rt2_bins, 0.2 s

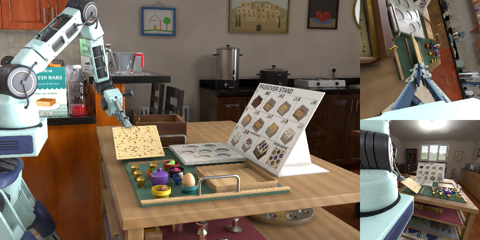R 394 126 111, 29 -82 -49, 2 -51 86, 3. Base. Camera 277 -1269 376, 22 96 -17, 97 -23 1

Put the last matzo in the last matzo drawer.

0 136 115 142 127 129 128 255 128 128 128
